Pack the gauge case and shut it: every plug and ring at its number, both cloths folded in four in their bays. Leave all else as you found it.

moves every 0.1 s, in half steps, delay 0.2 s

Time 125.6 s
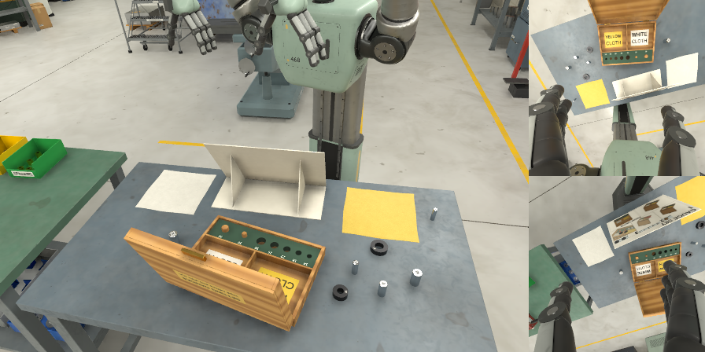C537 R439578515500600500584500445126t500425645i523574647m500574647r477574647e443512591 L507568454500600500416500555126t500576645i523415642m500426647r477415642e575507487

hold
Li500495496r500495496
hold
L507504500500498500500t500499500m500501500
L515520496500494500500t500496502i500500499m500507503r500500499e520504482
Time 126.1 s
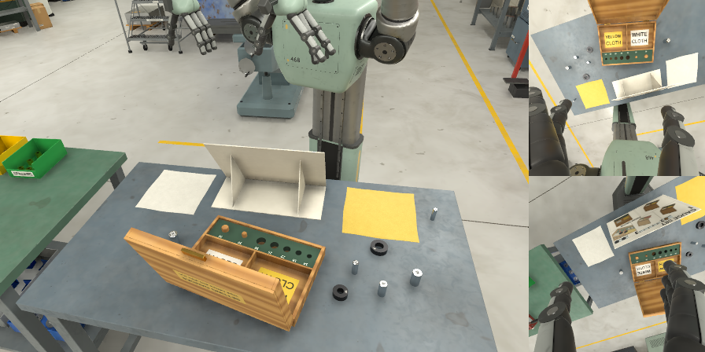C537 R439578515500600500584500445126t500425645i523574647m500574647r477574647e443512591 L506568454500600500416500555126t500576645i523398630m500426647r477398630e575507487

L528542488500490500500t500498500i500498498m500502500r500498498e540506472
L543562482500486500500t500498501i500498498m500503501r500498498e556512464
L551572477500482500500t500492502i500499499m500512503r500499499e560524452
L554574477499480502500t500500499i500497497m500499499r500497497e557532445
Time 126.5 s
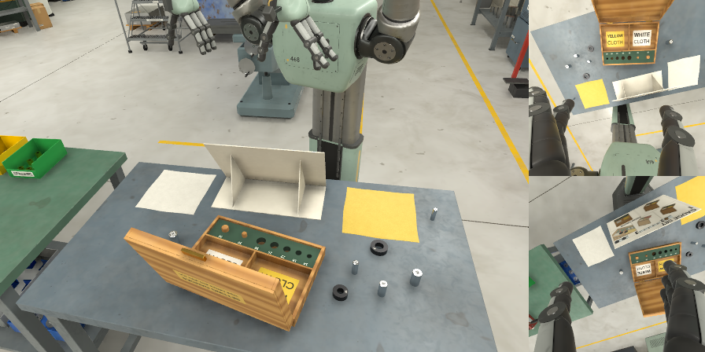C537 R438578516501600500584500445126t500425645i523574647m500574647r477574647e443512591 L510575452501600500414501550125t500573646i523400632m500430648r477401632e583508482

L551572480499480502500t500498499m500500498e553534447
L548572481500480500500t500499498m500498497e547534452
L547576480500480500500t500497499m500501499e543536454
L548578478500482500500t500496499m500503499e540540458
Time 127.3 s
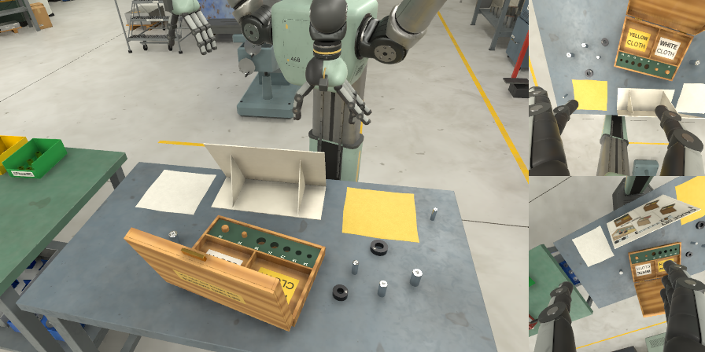C537 R439578515500600500584500445126t500425645i523574647m500574647r477574647e443512591 L530606442500600501403500525112t500566645i523401633m500436647r477401633e602522464

L550574482497482500500m500505500
L548574481498480499500t500497500m500504500e535564461
L548574481500480500500t500495500m500505500e537570463
L551576480500480500500t500497500m500505500
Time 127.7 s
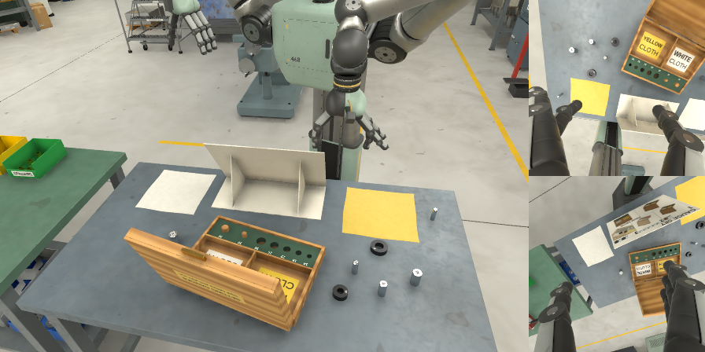C537 R439577515500600500584500445126t500425645i523574647m500574647r477574647e443512591 L540623438500600500401500511103t500562645i523401633m500442647r477401633e611531457

L553576481500482500500t500495500m500505500
L552576483500482500500t500497500m500504500e537564480
L549572483498480499500t500495500m500505500e534566483
L549572486498480499500t500496500e535564489
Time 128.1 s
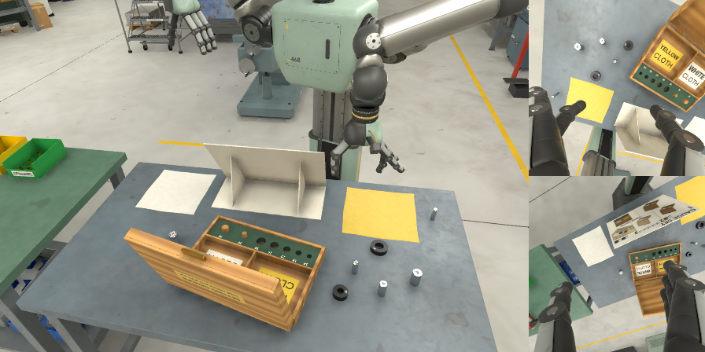C537 R439577515500600500584500445126t500425645i523574647m500574647r477574647e443512591 L551640433500600501400500496093t500558645i523401633m500448647r477401633e620545451

L551572490498480499500t500495500m500505500e541566495
L553568499497478500500t500493499m500504500e545566503
L559568508499476502500t500490500m500505500e550570509
L560564516500476500500t500497500i500497497m500507500r500497497e553566516
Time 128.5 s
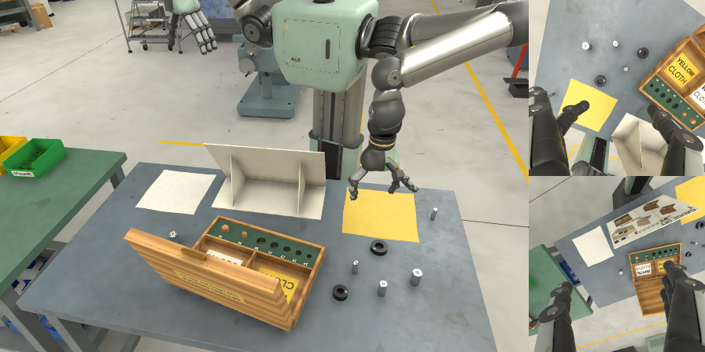C537 R439577515500600500584500445126t500425645i523574647m500574647r477574647e444512591 L562656429500600501402500481084t500554645i523401633m500453647r477401633e629560449

L564562524498474499500t500503500i500496497m500501500r500496497e553566526
L565554532498472499500t500501500m500502500e557566537
L569546538500470500500t500496500m500504500e564562548
L572540544500470500500t500492500
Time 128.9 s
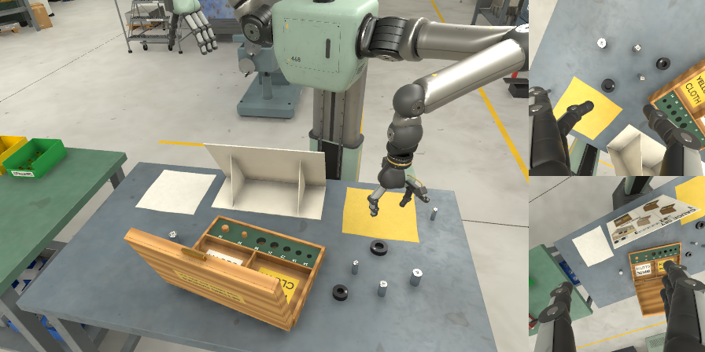C537 R439578515500600500584500445126t500425645i523574647m500574647r477574647e443512591 L575671432500600500407500463073t500549645i523401632m500458647r477401632e641575453

L571536551500470500500m500505500
L569532558500472500500e561538573
Re492496497 L568532559500472500500t500496500m500504500e552520575
L567530558498472499500t500495500e546500573
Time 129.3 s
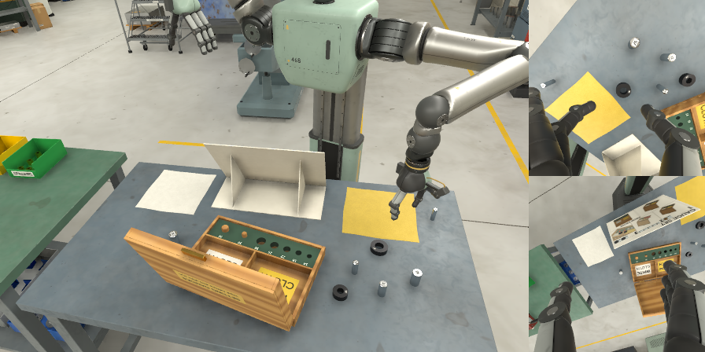C537 R439577515500600500584500445126t500425645i523574647m500574647r477574647e443512591 L592682442499600501419500441063t500543645i523398629m500463647r477398629e659590471

L568528559500474497500m500504500e542492575
L567530558500474500500t500495500
L567532558500472500500t500495500m500504500
L568532559500472500500t500495500
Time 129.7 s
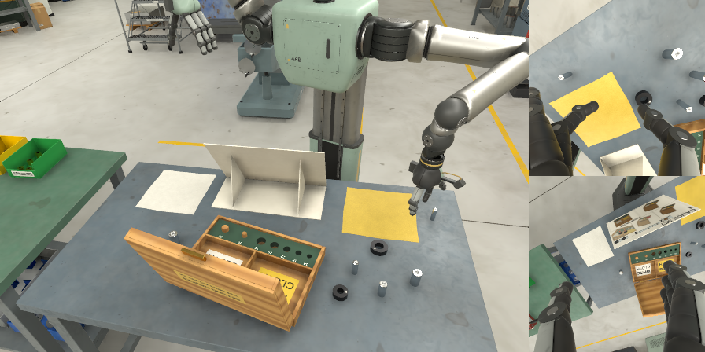C537 R439578515500600500584500445126t500425645i523574647m500574647r477574647e443512590 L605688453500600500431500428056t500540645i523398629m500466647r477398629e666590483

L565532557500474500500t500495500m500504500e524494586
L563534556500472500500t500495500e517498586
L557538551500476500500t500496499m500506499e512496573
L543548543500486500500t500490497i500504503m500515496r500504503e506500546
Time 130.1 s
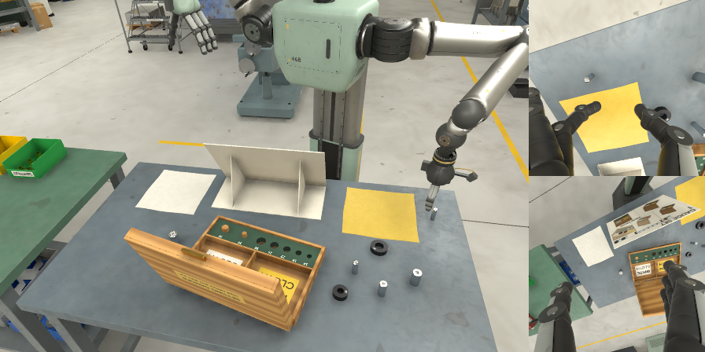C537 R439577515500600500584500445126t500425645i523574647m500574647r477574647e443512590 L622696466500600500449500414046t500534645i523398629m500470647r477398629e674588507

L527554534t500498500i500500499m500500501r500500499e502508521
L515544523i500499499m500495501r500499499e500510507
L508528513e499508502
L503512510m500497500
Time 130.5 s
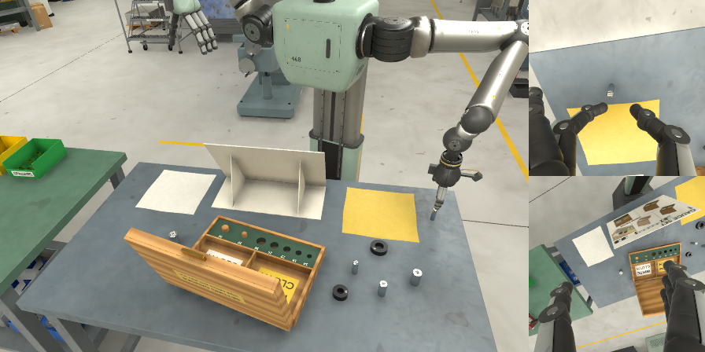C537 R439577515500600500584500445126t500425645i523574647m500574647r477574647e443512590 L630707474500600501458500409033t500528644i523399630m500477646r477399630e674589513

hold
L499498504
hold
hold
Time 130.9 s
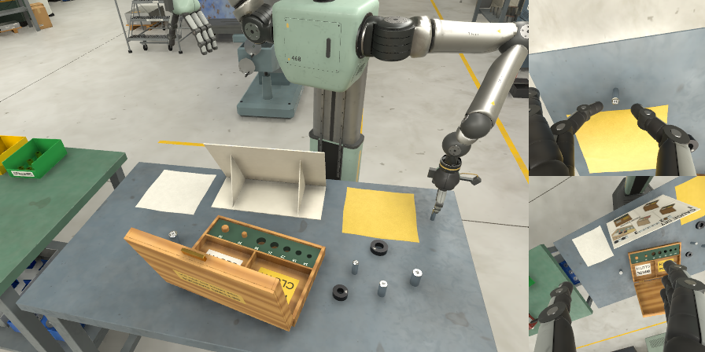C537 R439577515500600500584500445126t500425645i523574647m500574647r477574647e443512590 L631710475499600501457500410040t500530645i523398629m500472646r477398629e674589514

hold
hold
L499496504
hold
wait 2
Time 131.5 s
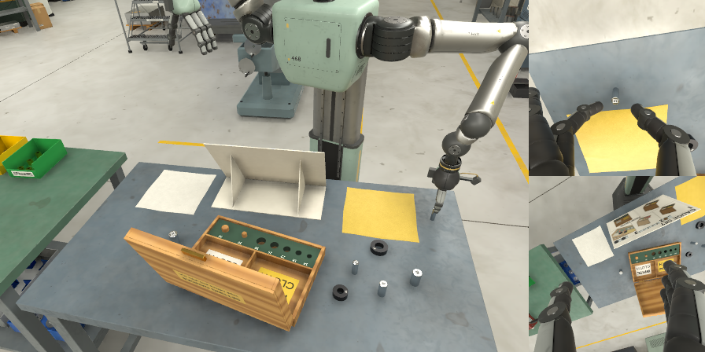C537 R439577515500600500584500445126t500425645i523574647m500574647r477574647e443512590 L631709475499600501457500410040t500530645i523398629m500472646r477398629e674589514

L499510504498500499500t500498500m500502500
L500522507t500496499i500501501m500505499r500501501
L500524507t500499500i500499500m500501500r500499500
L498524506t500496500m500503500
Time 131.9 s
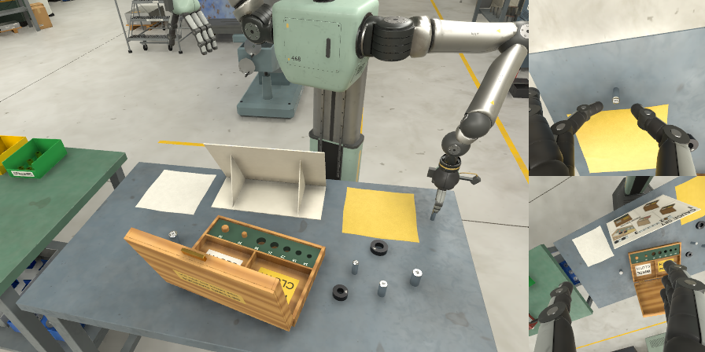C537 R439577515500600500584500445126t500425645i523574647m500574647r477574647e443512590 L631710476500600500457500410039t500530645i523398629m500472646r477398629e674589513

L498524506t500497499i500501501m500505499r500501501
L499522504t500499500i500501500m500500501r500501500
L500512503t500499500m500501500e497500483
Lt500493499i500501500m500509498r500501500
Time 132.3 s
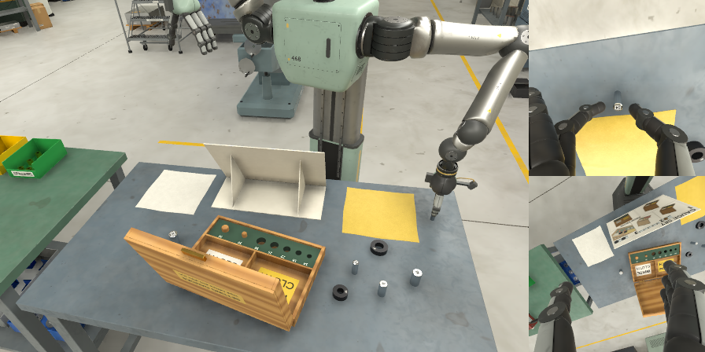C537 R439577515500600500584500445126t500425645i523574647m500574647r477574647e443512590 L631716476500600500457500410032t500526645i523398630m500477646r477398630e674591510

Lt500500501i500497497m500501500r500497497
Lt500500501i500498498m500498501r500498498
Li500498498r500498498
Lt500497500i500495495m500503500r500495495
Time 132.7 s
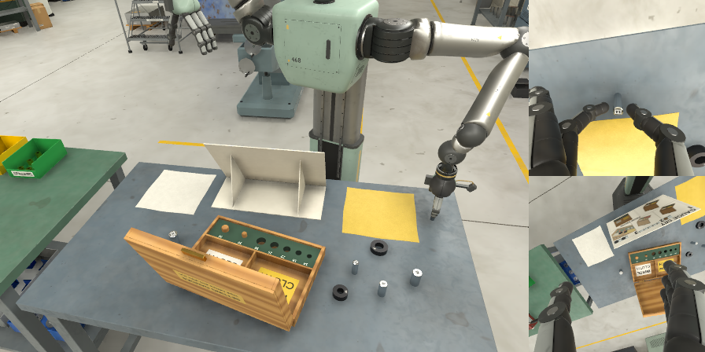C537 R439577515500600500584500445126t500425645i523574647m500574647r477574647e444512590 L631718476500600500457500410024t500523644i523403634m500482645r477403634e674591508

Lt500494500m500505500
Lm500505500
Lt500495500m500505500
Lt500494500m500505500
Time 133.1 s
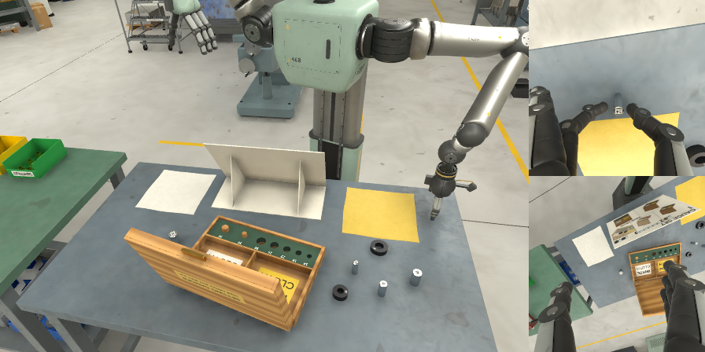C537 R439577515500600500584500445126t500425645i523574647m500574647r477574647e444512590 L631718476500600500457500410022t500521645i523403634m500482646r477403634e674591508

Lt500495500m500505500
Lt500495500m500505500
Lt500499500m500501500
Lt500494497i500496497m500509496r500496497
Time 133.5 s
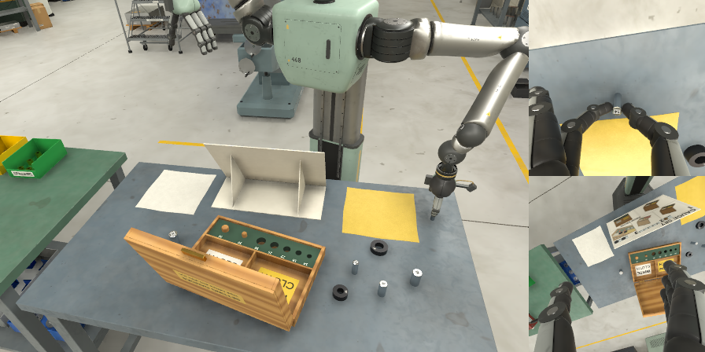C537 R439577515500600500584500445126t500425645i523574647m500574647r477574647e444512590 L631718476500600500457500410012t500516645i523402633m500486647r477402633e674591508

Lt500488494i500499500m500518491r500499499
Lt500484493i500504503m500524488r500504503
Li500507506r500506505
Li500507505r500506505
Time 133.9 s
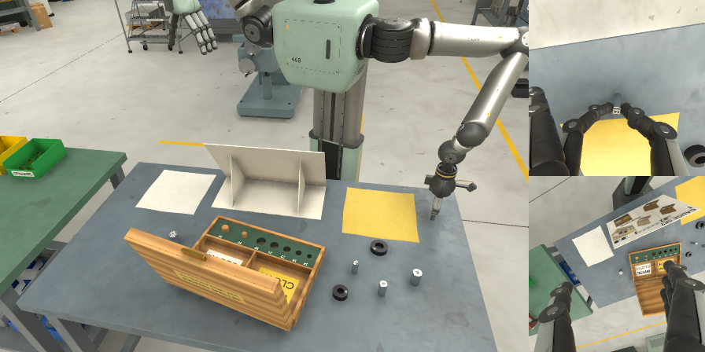C537 R439577515500600500584500445126t500425645i523574647m500574647r477574647e444512590 L631718476500600500457500410008t500514644i523401632m500488646r477401632e674591508

Li500504503r500507505
Li500503502
Li500504502
Li500502501r500503502
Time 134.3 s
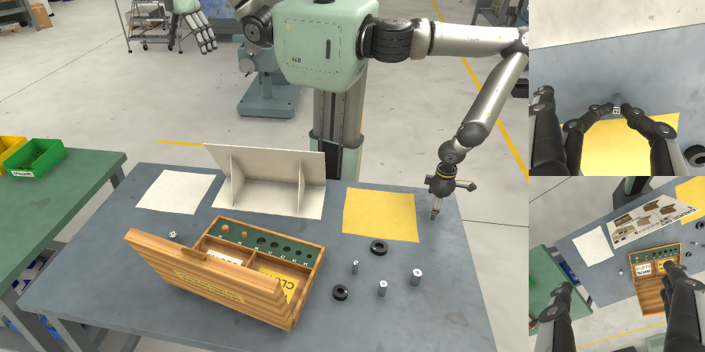C537 R439577515500600500584500445126t500425645i523574647m500574647r477574647e444512590 L631718476500600500457500410008t500514644i523409639m500488646r477409639e674591508

L498488503i500503502r500504502
L498466503i500505503r500503502
L493444503i500504502r500502501
L484426498i500502501r500503501e502476524
L463430486i500501501r500502501e499488494
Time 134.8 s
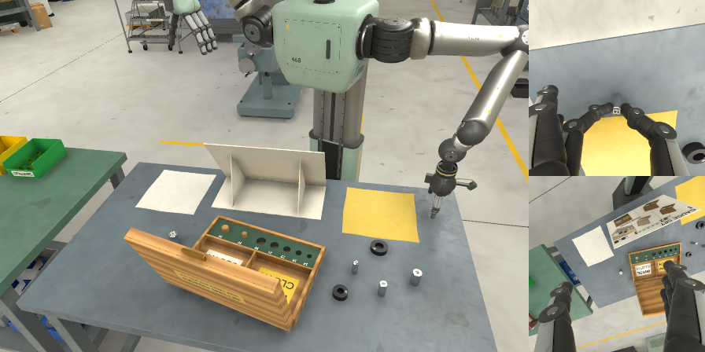C537 R439577515500600500584500445126t500425645i523574647m500574647r477574647e444512590 L631715476500600500457500410008t500514644i523414642m500488646r477414642e674590510

L441452469i500502501r500503501e492506443
Re503500500 L422474458i500501500r500503502e483516401
L416484456501500498500e471520386
L412484454i500501500r500503501e460510375
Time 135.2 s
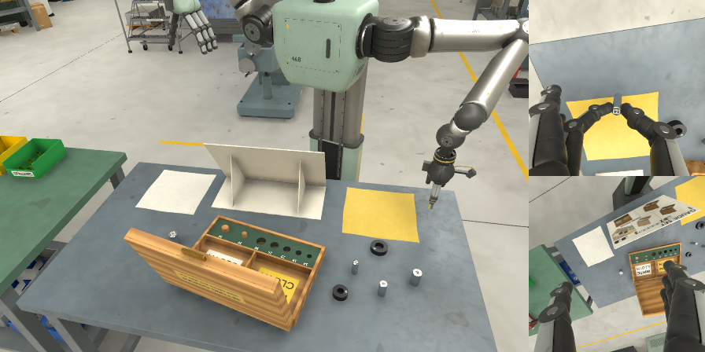C537 R439577516500600500584500445126t500425645i523574647m500574647r477574647e444512590 L623701473500600499457499410008t500513644i523417643m500488646r477417643e674587508

L413488460i500503501r500500499e452508379
L414484462r500500499e441506386
L416486462i500503501r500502501
L414492462
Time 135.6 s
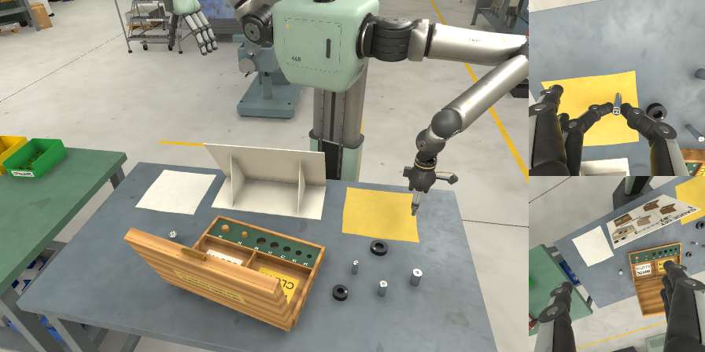C537 R439578515500600501584500445126t500425645i523574647m500574647r477574647e443511590 L604698463501600500457500410008t500513644i523419644m500488646r477421645e665590482

R500498503 L414492462
L411494466
L410496467
L412498468
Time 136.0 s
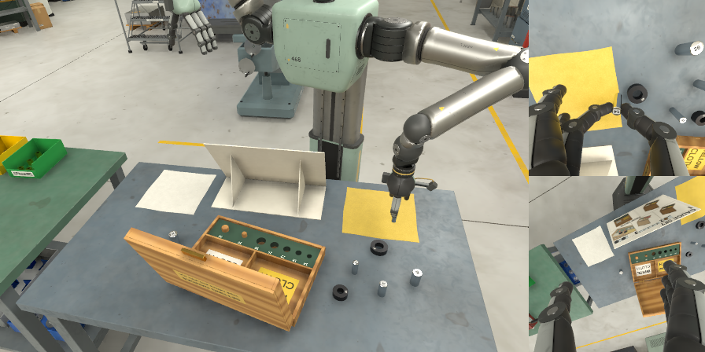C537 R439577515500600500584500445126t500425645i523574647m500574647r477574647e443512591 L586696454501600500458500409008t500513644i523422645m500488646r477422645e650590460

L414498472
L413498474
L413498477e408496456
L409498476
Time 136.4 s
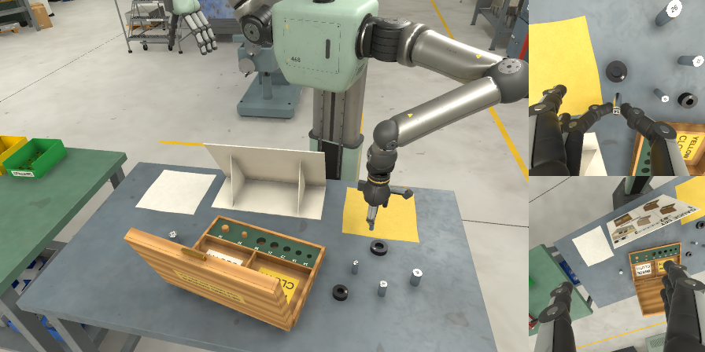C537 R439577515500600500584500445126t500425645i523574647m500574647r477574647e443512591 L564696446501600500458501409008t500513644i523422645m500488646r477422645e626590443

L408498478
L410500482
L411502483
L410504482
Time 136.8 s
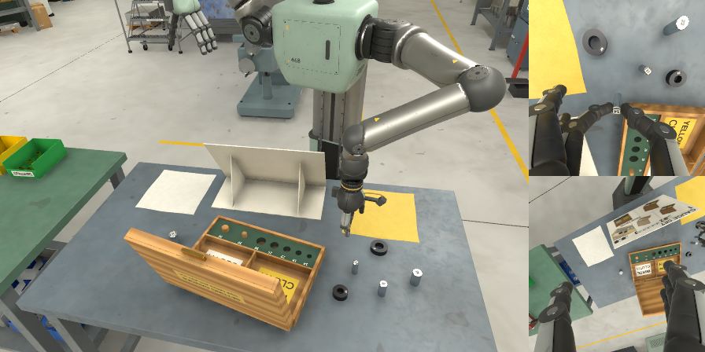C537 R439577515500600500584500445126t500425645i523574647m500574647r477574647e444512591 L547696441501600500458500409008t500513644i523422645m500488646r477422645e610589437

L411504480
L421516483
L445536490
L471544496
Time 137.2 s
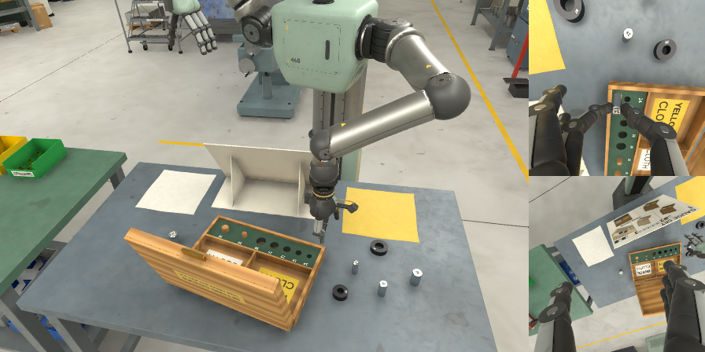C537 R439577515500600500584500445126t500425645i523574647m500574647r477574647e444512591 L524698436501600500458501409007t500513644i523422645m500488646r477422645e587592434

L490538497e475518504
L500524500
L503510502
hold
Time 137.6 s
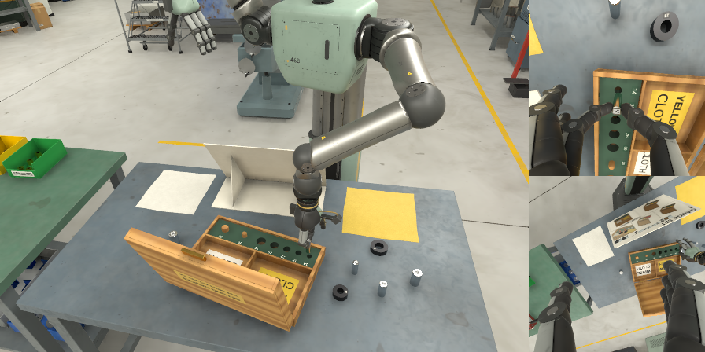C537 R439577515500600500584500445126t500425645i523574647m500574647r477574647e444512591 L518706435501600500457501409007t500513644i523422645m500488646r477422645e581596435

hold
hold
hold
hold
L502498501
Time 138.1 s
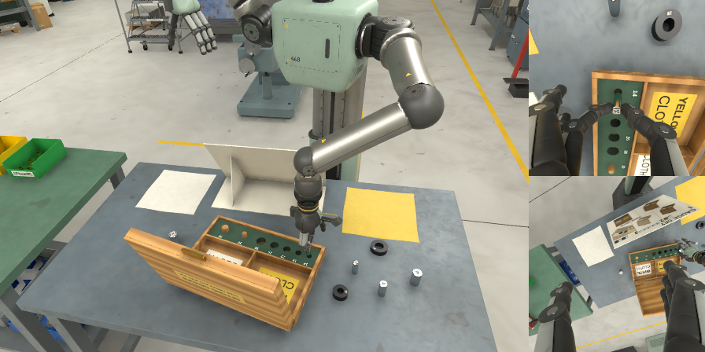C537 R439577515500600500584500445126t500425645i523574647m500574647r477574647e443512591 L519708435501600500457500409007t500513644i523422645m500488646r477422645e581596435

hold
L503498502
hold
L502498501
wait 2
L503500500502500497500
L504500498505500496500
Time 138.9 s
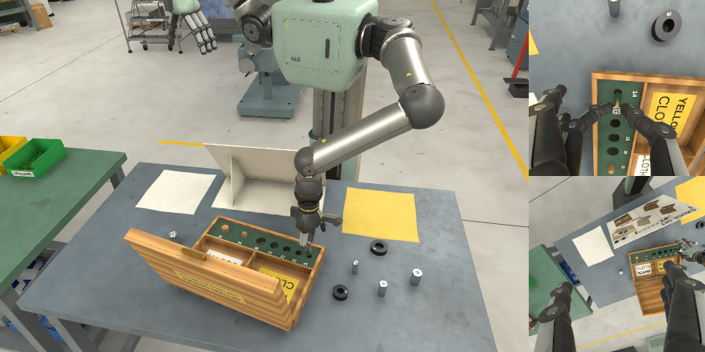C537 R439577515500600500584500445126t500425645i523574647m500574647r477574647e443512591 L519708435501600500458500409007t500513644i523422645m500488646r477422645e581596435

L503502500505500496500
L503502500505500496500
hold
L502500501
